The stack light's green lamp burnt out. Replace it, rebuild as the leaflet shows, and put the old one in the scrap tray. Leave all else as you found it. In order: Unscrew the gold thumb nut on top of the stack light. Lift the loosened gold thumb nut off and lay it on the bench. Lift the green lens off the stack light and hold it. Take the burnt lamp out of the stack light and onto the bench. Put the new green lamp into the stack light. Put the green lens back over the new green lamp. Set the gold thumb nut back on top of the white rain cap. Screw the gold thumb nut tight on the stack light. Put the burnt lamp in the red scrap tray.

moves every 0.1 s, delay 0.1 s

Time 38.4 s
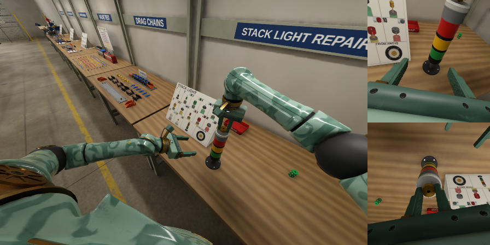C544 R544595345500600500410501544026e579550283 L510621341584544531534500406084e398583299

R497499500500442501500
R497499500500442501500
R497499500499442501500
R497499500499442501500
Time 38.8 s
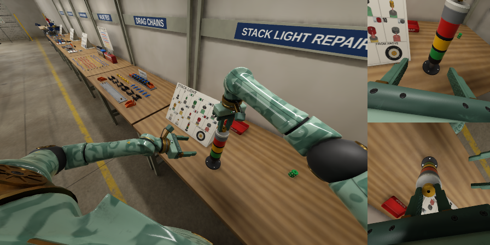C544 R544595345501600500407500463026e578554283 L510621341584544531534500406084e398583299

R498499500500456501500
R498499500500477501500
hold
hold
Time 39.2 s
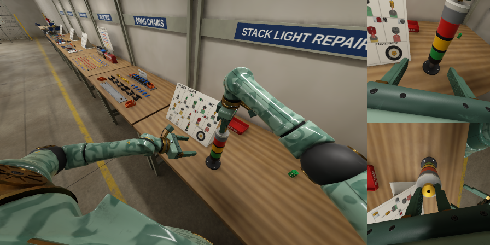C544 R544595345500600500445500416026e576557283 L510621341584544531534500406084e398583299

R498499500500500500515
hold
hold
hold
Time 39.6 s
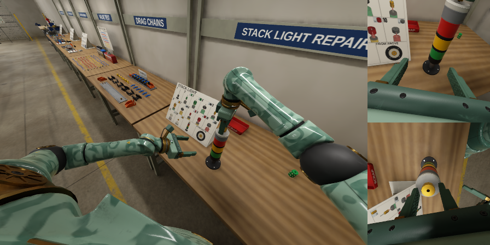C544 R543595345501600500446500416041e576557283 L510621341584544531534500406084e398583299

R500499500500504501500
R500500500500523500500
R500500499500544500500
R500500499501555500500
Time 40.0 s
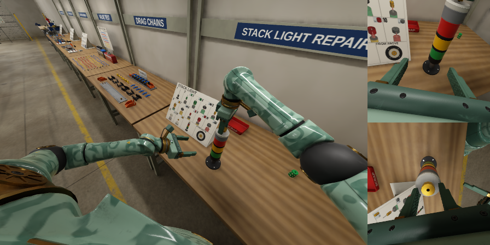C544 R543595345500600500435500424041e576556283 L510621341584544531534500406084e398583299

R500499499501556500500
R501499500501557500500
R501499500500557500500
R500500499500557500500
